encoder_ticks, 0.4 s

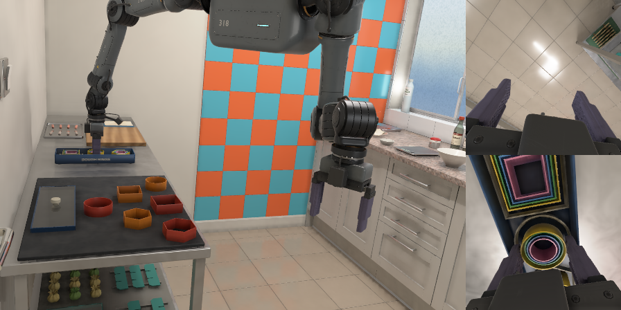R joints -3 84 -82 69 -5 14 121, 62 -703 42, 0 -1 -100, -55 -84 0, 64. L joints -16 -4 29 123 14 -107 -43, 274 421 190, 0 0 -100, 0 -100 0, 94. Torso joints 666. Base. Camera 1080 726 524, -78 -57 -26, -61 79 9
2009,3000,1119,2832,1994,2211,3426,64,1867,1998,2382,3443,2206,830,1562,94,666,0,0,2048

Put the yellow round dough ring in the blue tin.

2010,2996,1119,2828,1993,2210,3425,63,1867,1998,2382,3443,2206,830,1562,94,666,0,0,2048
